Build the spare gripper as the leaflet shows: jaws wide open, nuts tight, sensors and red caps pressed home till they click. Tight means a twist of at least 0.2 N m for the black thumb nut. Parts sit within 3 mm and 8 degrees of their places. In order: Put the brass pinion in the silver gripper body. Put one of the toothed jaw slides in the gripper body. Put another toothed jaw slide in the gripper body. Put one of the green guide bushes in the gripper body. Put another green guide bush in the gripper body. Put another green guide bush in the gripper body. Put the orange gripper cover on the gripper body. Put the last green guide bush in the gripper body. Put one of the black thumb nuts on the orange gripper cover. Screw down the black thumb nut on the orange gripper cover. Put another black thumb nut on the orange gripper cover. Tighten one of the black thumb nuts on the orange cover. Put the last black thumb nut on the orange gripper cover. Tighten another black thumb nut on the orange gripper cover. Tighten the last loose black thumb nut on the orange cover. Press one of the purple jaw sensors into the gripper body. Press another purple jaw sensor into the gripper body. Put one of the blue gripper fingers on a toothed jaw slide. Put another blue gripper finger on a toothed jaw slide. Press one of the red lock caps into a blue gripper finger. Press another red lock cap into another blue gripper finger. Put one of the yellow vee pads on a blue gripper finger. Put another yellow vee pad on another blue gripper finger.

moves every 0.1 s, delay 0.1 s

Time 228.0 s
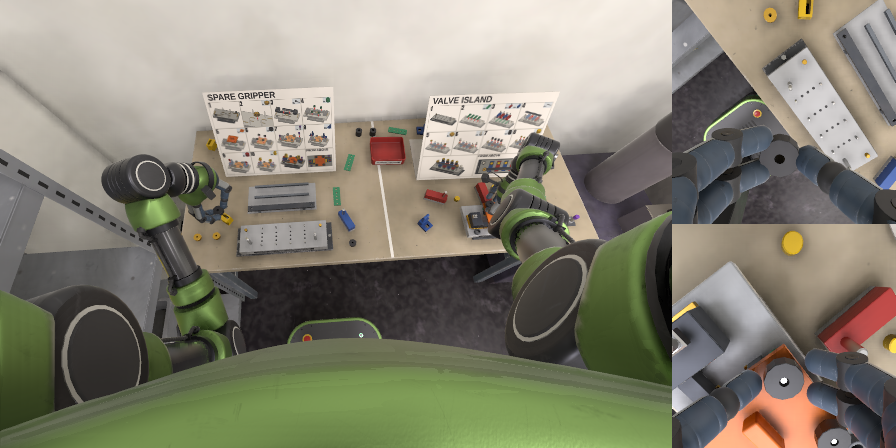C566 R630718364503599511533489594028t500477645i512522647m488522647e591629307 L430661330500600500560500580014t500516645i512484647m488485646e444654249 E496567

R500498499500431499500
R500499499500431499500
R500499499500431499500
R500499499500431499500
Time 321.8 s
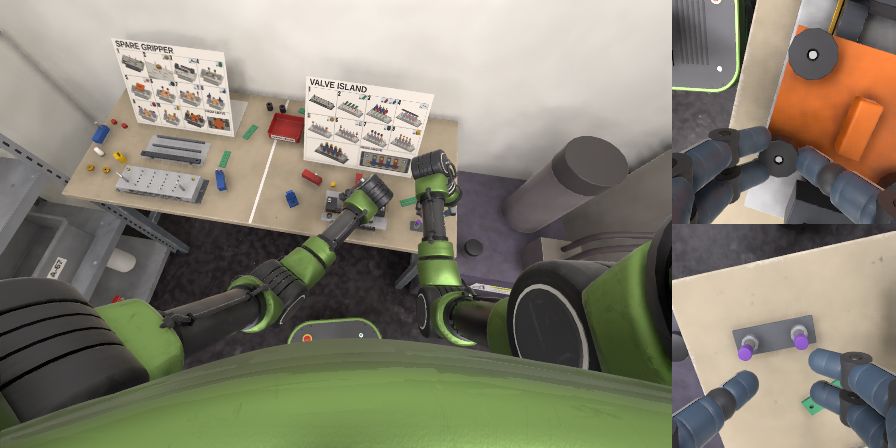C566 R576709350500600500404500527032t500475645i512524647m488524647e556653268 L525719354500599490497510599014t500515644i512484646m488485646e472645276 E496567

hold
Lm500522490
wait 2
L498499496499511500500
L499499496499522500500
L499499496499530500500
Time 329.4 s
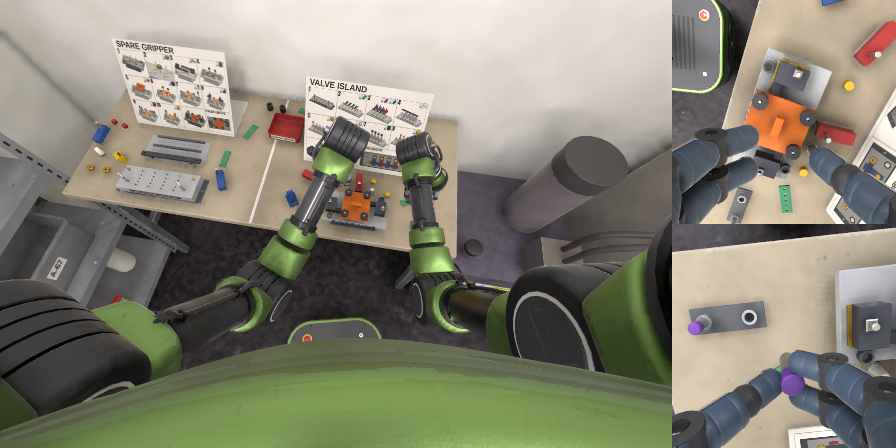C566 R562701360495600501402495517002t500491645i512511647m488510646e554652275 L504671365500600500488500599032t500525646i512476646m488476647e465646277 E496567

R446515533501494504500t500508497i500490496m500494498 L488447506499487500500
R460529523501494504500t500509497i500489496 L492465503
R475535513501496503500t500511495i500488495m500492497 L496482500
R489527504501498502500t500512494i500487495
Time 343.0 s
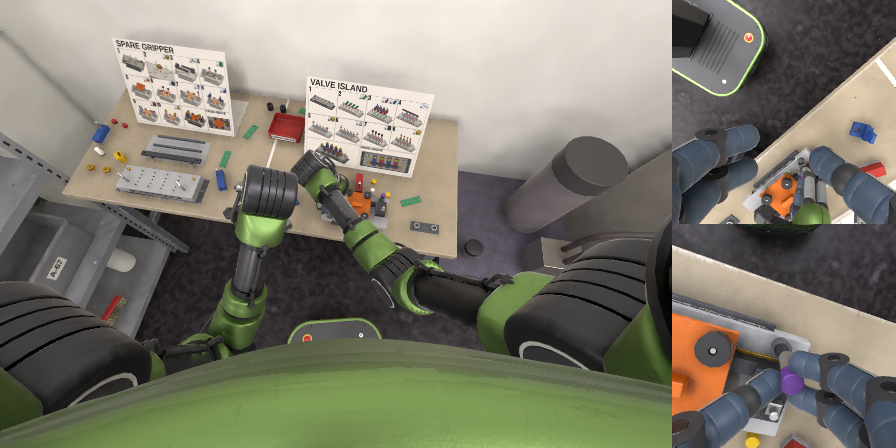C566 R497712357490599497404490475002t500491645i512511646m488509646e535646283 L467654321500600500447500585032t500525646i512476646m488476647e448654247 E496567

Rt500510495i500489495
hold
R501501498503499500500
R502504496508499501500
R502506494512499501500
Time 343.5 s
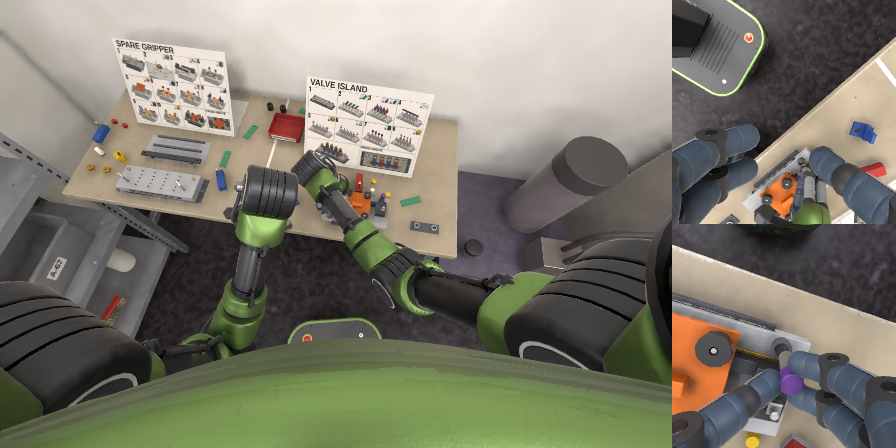C566 R497712357490600498404490475002t500491645i512511646m488509646e535647283 L467654321500600500447500585032t500525646i512476646m488476647e448654247 E496567

R502507494514499501500
R502507495511499501500
R502507496507500501500
R501505498
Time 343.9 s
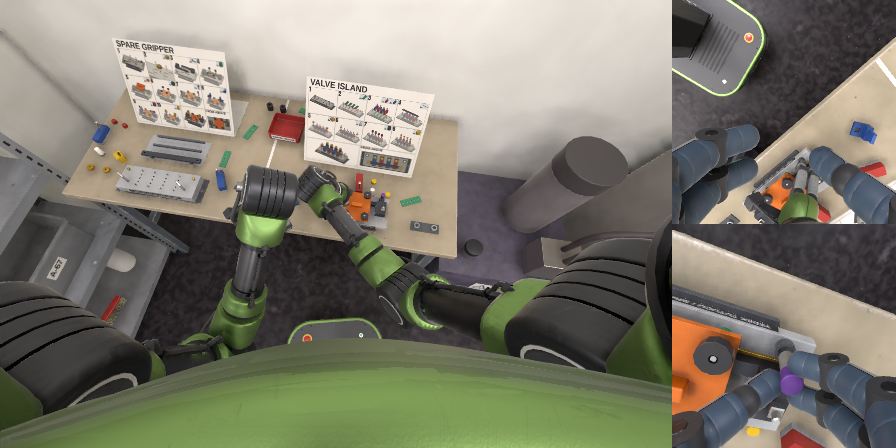C566 R498715356489599512404493472002t500491645i512511646m488509646e539650276 L467654321500600500447500585032t500525646i512476646m488476647e448654247 E496567

R500503499t500507498i500492497m500495498
R501501498
R501501497
R501500498497500499500
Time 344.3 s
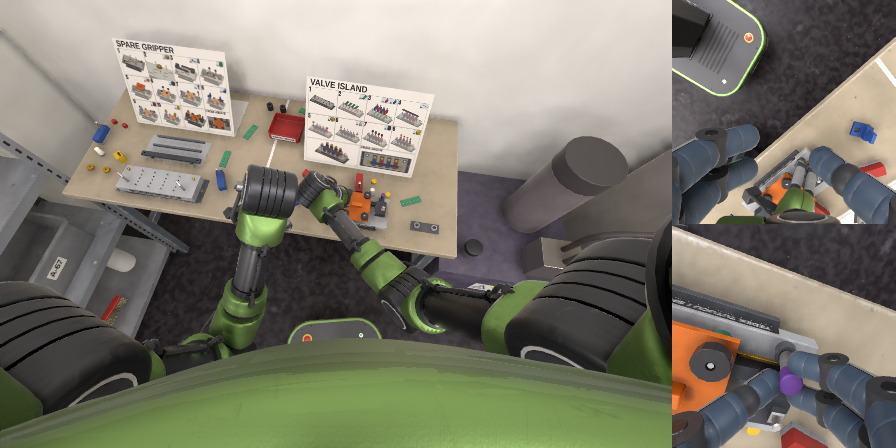C566 R498717356489598515404493472002t500490645i512511646m488509646e540650274 L467654321500600500447500585032t500525646i512476646m488476647e448654247 E496567

R500500501493500498500
R499499504489500497500
R498499506487500497500
R498499505488500497500
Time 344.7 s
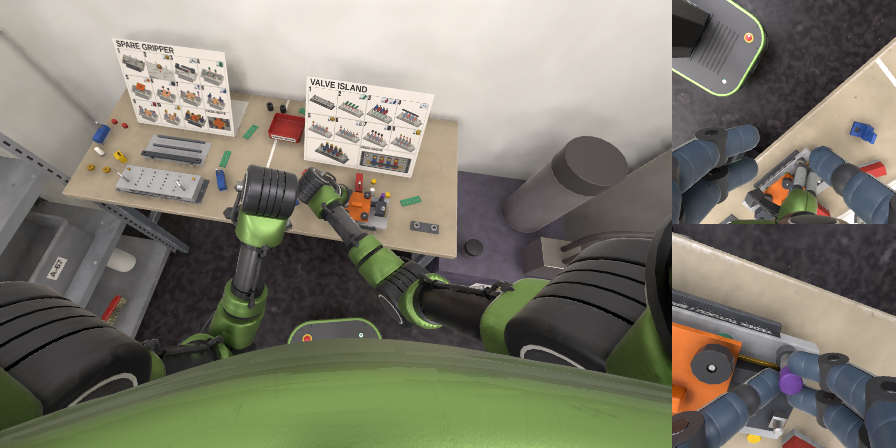C566 R498717356491599506404493473003t500490645i512511646m488509646e536648281 L467654321500600500447500585032t500525646i512476646m488476647e448654248 E496567

hold
hold
hold
hold
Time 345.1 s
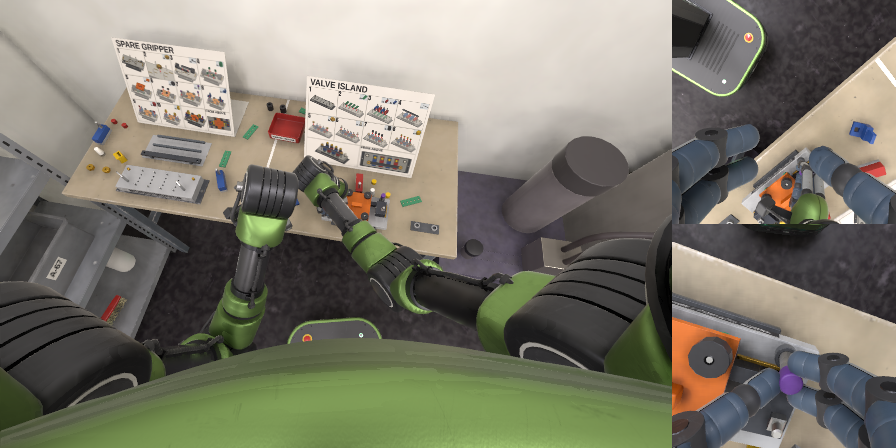C566 R498717357493600497404493473003t500490645i512511646m488509646e534646284 L467654321500600500447500585032t500525646i512476646m488476647e448654247 E496567

hold
R500502499
R500505500
R500507500
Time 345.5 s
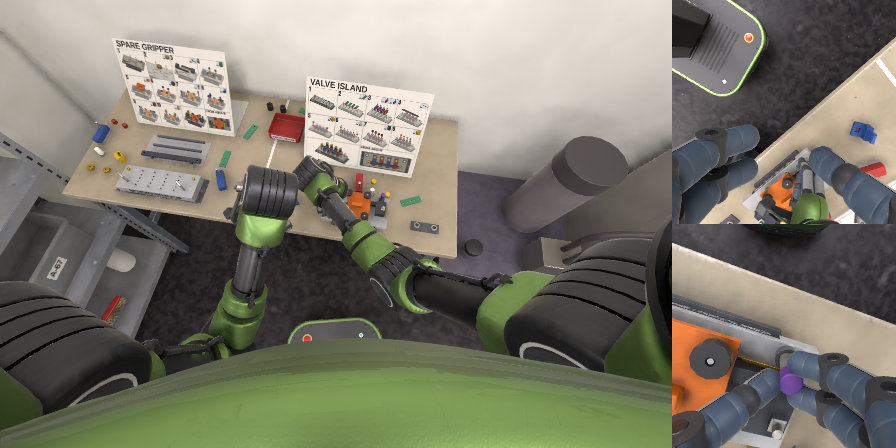C566 R498717357493600498404493474003t500490645i512511646m488509646e534646284 L467654321500600500447500585032t500525646i512476646m488476647e448654247 E496567

R501507499
hold
R501503498t500509496i500491497m500494498
Rt500510495i500490496m500493497
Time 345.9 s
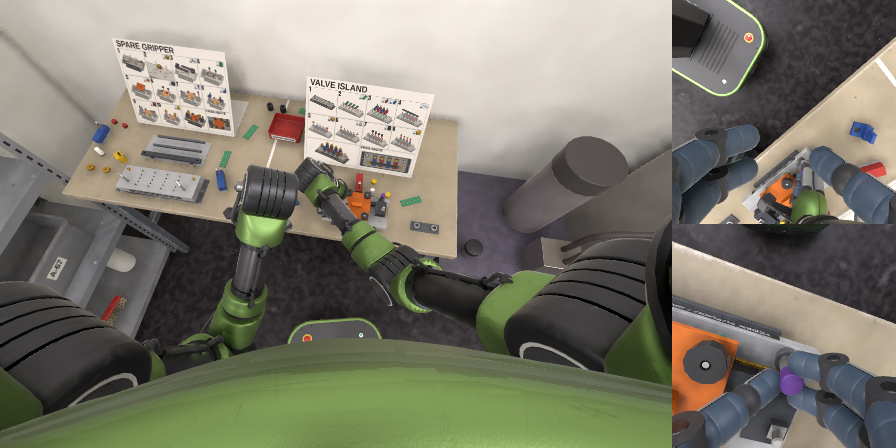C566 R498719357493600498404493473002t500491645i512511646m488509646e534646285 L467654321500600500447500585032t500525646i512476646m488476647e448654247 E496567

Rt500511495i500489496m500492497
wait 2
R501500499
R501497499
hold
Rt500509496i500490496m500493497
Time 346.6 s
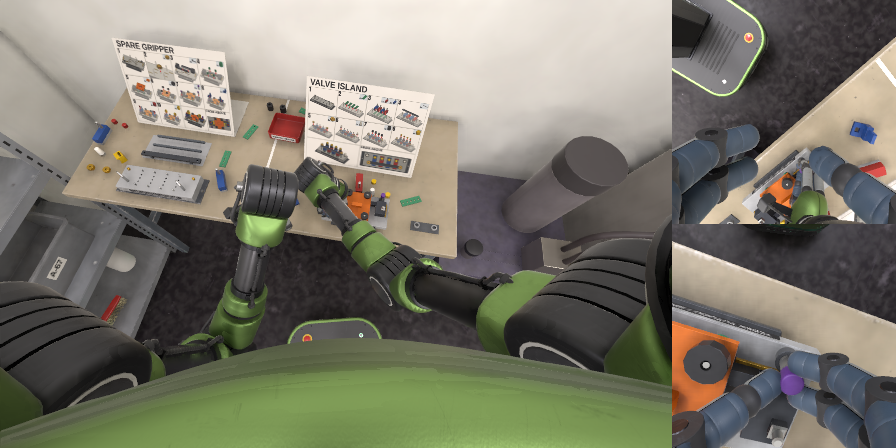C566 R498719357493600498404493473002t500491645i512511646m488509646e534646285 L467654321500600500447500585032t500525646i512476646m488476647e448654247 E496567

Rt500507498i500492497m500494498
Rt500507497i500491496
Rt500509496i500490496m500493497
Rt500507497i500492497m500494498
Rt500502499i500497499m500498499
Rt500499500i500501500m500501500
Rt500498500i500502500m500502500
Rt500497500i500503500m500504500
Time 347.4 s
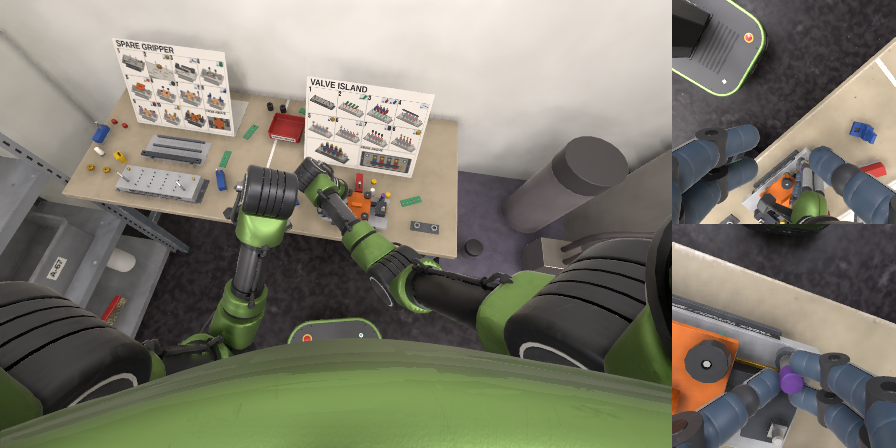C566 R498718357493600498404493474005t500489645i512513647m488510647e534646284 L467654321500600500447500585032t500525646i512476646m488476647e448654247 E496567

Rt500496500i500504500m500505500
Rt500492500i500508500m500509500
R500499498i500508499m500509499
Rt500495500i500504500m500505500
Ri500499500m500501500
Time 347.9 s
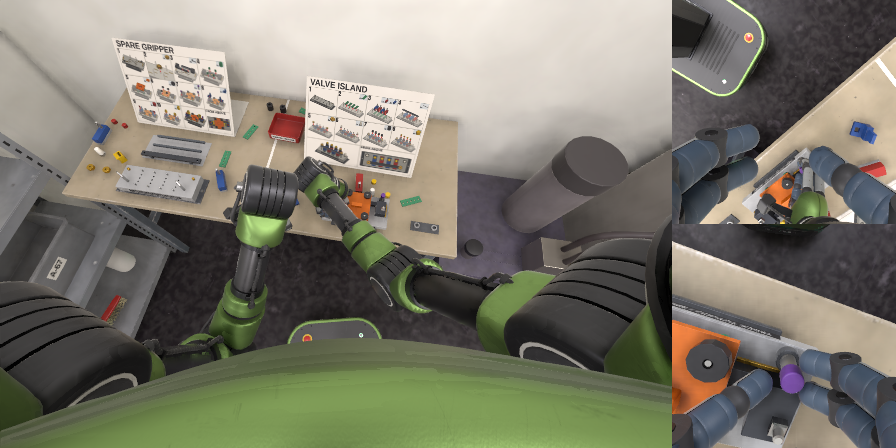C566 R498718357493600498404493474019t500482645i512520647m488518647e534646284 L467654321500600500447500585032t500525646i512476646m488476647e448654247 E496567

R501498499
R501488499500499500500
R503477497501496500500
R511471485502485499500
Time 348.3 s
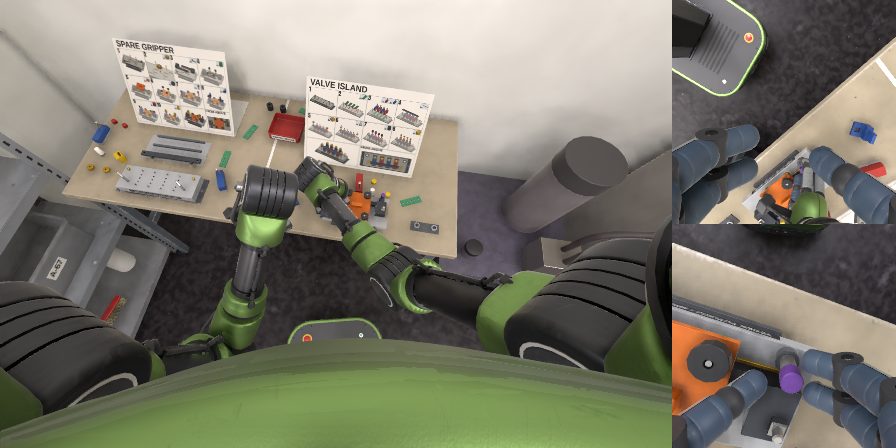C566 R498717357493600497404493473022t500480645i512519646m488519647e534646284 L467654321500600500447500585032t500525646i512476646m488476647e448654247 E496567

R522473470502474498500
R532483458503465498500
R538493451503462498500 L501499498500500500500
R540501448503461497500
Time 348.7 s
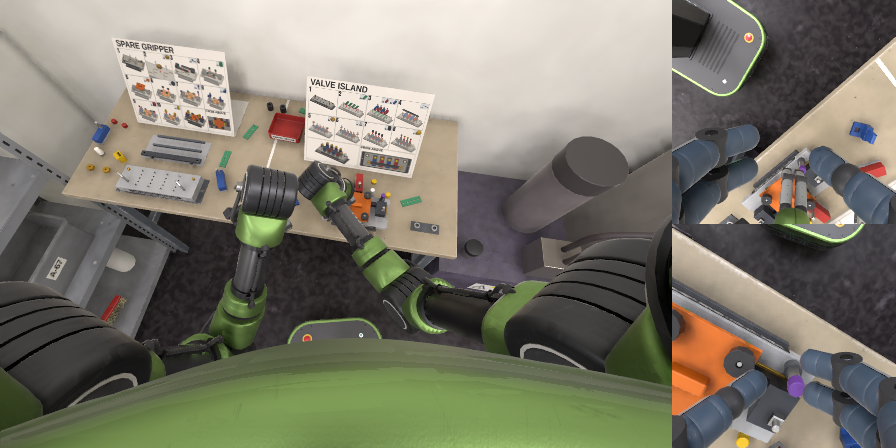C566 R504708349495600498414495450021t500480645i512519646m488519647e543651271 L467654321500600500447500585032t500525646i512476646m488476647e448654247 E496567

R540504449502461497500
R536504454502465497500
R530504461501470498500
R519502475501481499500
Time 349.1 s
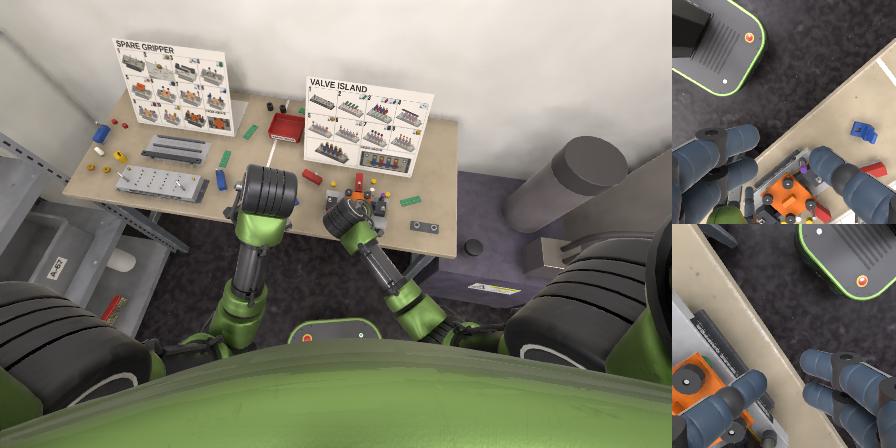C566 R519709331499600500449499414021t500480645i512519646m488519647e563654244 L467654322500600499447501585032t500525646i512476646m488476647e448654248 E496567

R509501487
hold
hold
hold
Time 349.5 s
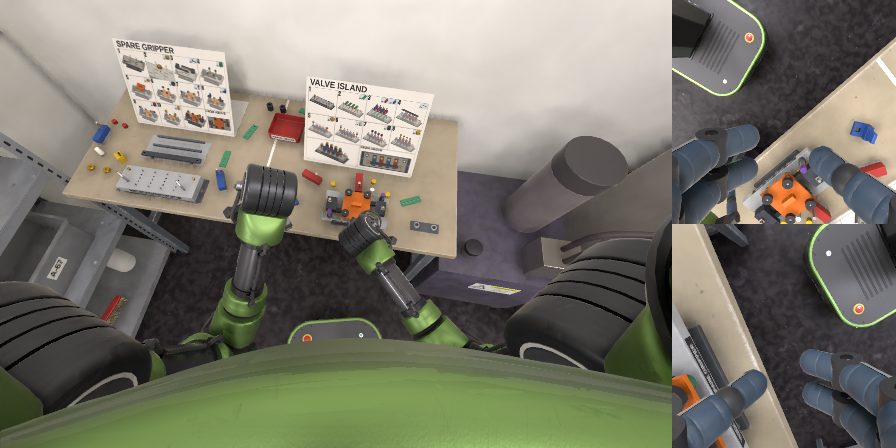C566 R522710326500600500460500408021t500480645i512519646m488519647e565653240 L467654322500600499447501585032t500525646i512476646m488476647e448654248 E496567

hold
B502501500
B507505501
L500500499 B512509502
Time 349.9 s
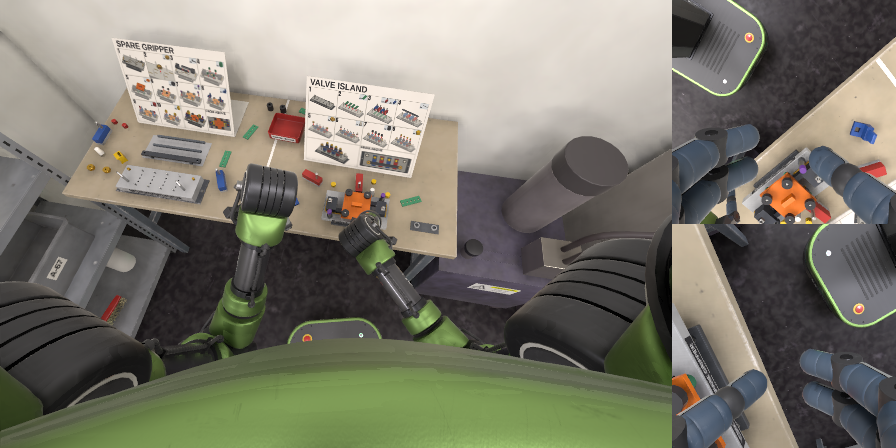C566 R522710326500600500460500408021t500480645i512519646m488519647e565653240 L467654322500600499447501585032t500525646i512476646m488476647e448654248 E496567

B516513503
B521517504
B526521505
B530524505
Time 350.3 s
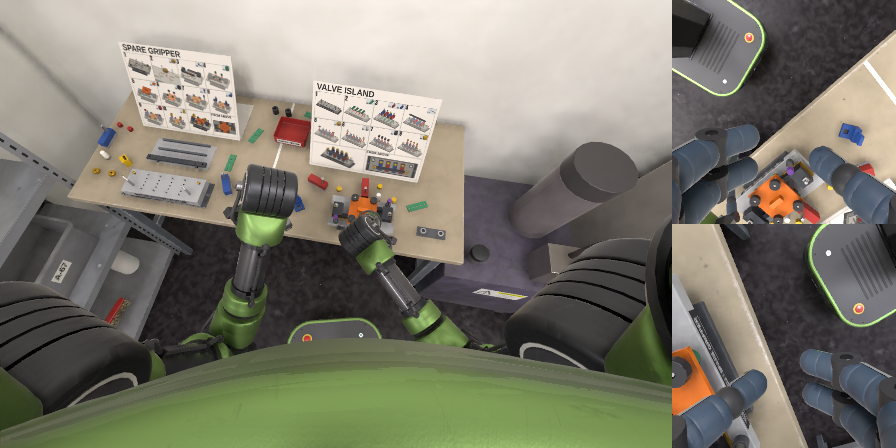C566 R522710327499600500460500408021t500480645i512519646m488519647e565653241 L467654322500600500447500585032t500525646i512476646m488476647e447654249 E496567

B533527506
B537530506
B540533507
B544536508
